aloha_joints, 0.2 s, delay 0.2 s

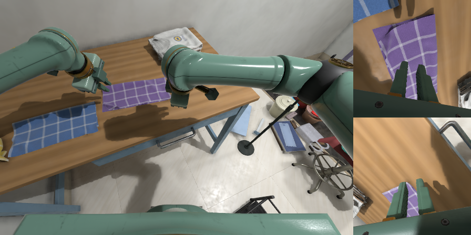R joints 88 16 -86 107 92 -116 46, 505 -16 891, 41 -1 -91, -90 17 -41, 16. L joints 79 55 -70 109 92 -94 -21, 560 261 891, 37 -7 -93, 91 -17 38, 16. Torso joints 255. Base. Head 0 57. Camera 172 0 1275, 54 0 -84, 0 -100 0
[1.372, 0.961, -1.220, 1.904, 1.603, -1.633, -0.362, 0.14, 1.539, 0.287, -1.493, 1.873, 1.613, -2.022, 0.808, 0.14, 0.255, 0.000, 0.000, 0.000, -0.002, 0.997]

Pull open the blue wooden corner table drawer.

[1.372, 0.961, -1.221, 1.905, 1.603, -1.634, -0.361, 0.14, 1.531, 0.309, -1.489, 1.912, 1.603, -2.013, 0.795, 0.24, 0.255, 0.000, 0.000, 0.000, -0.002, 0.997]
